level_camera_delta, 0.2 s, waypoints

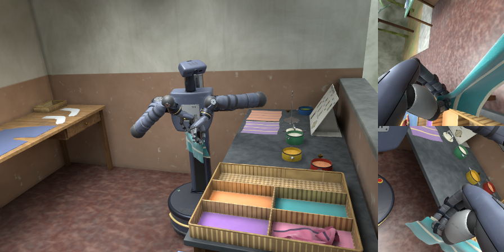R -60 638 1678, 1 100 0, 94 -1 35, 0, tips 17 36 123, 20 52 124, 5 46 125, -12 47 122, -28 90 109. L 4 636 1470, 13 91 -40, 94 1 35, 0, tips 16 -31 123, 20 -45 124, 5 -45 124, -12 -47 121, -28 -90 109. Base. Camera 1630, -3 34 94, 100 8 0

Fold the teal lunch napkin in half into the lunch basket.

R500500499500500500501t499508497i501497498m500496498l500500500 L500501499500500500500t501490497i500506497m500501499r500500500l500500500 B552500500
